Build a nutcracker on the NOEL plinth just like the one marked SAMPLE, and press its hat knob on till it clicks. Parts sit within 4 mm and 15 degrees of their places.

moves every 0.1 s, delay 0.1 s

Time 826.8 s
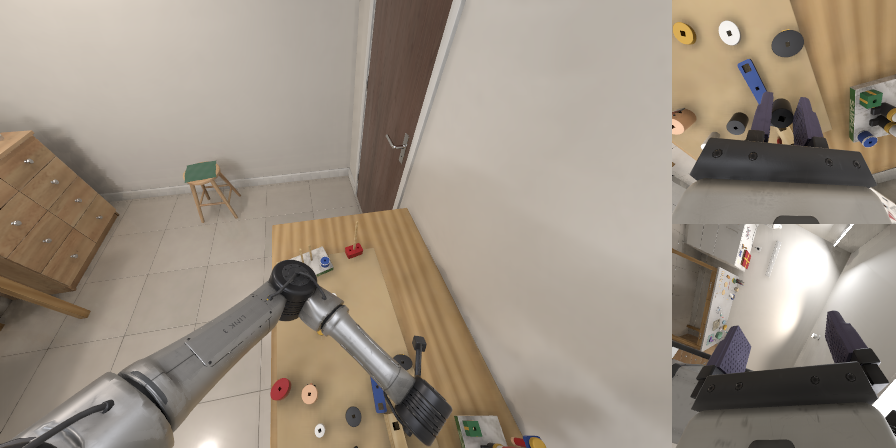C551 R519460134420521444515416448094e575496226 L543672264512596526591500458028e475618302 E525551

L474490544500488500500
L472491544500488500500
L472493543500487501500
L474493541501487500500
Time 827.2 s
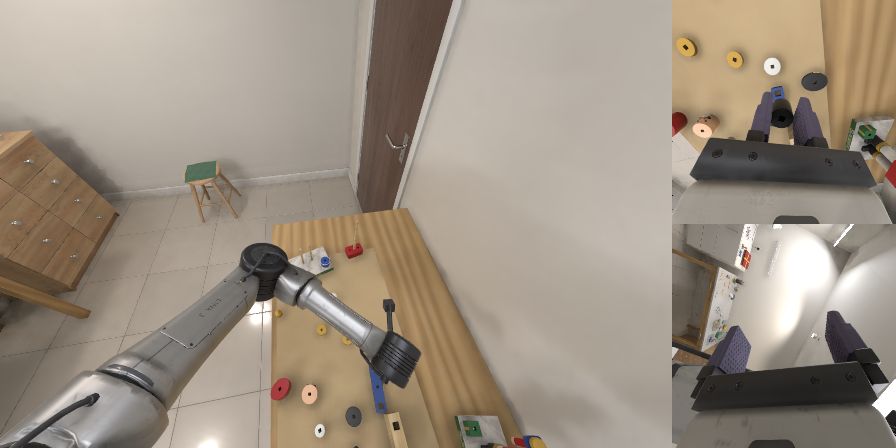C551 R519460134420521444515416448094e575496226 L532668281508596527596500473028e459614311 E525551

L473494541501488500500
L472494541500488500500e466487511
L471493541500488500500
L471491542500488500500
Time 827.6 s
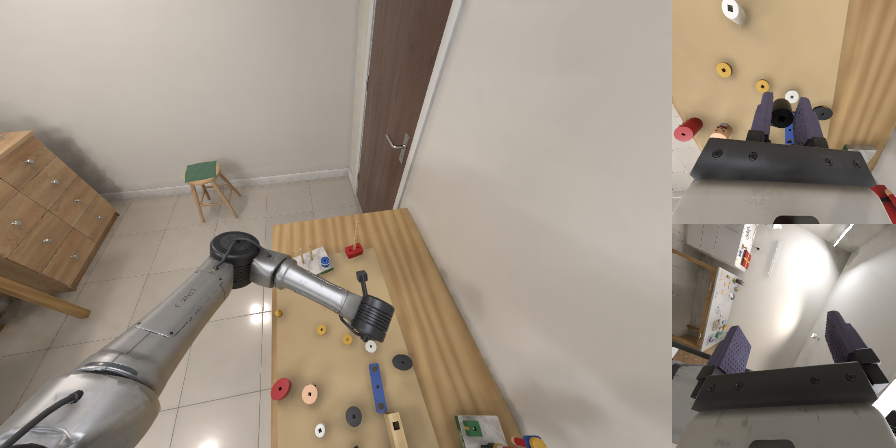C551 R519460134420521444515416448094e575496226 L519665302502596528600500495028e443610316 E525551

L470493542500488500500
L471495542500487500500
L471495543500487501500
L470492543500488501500
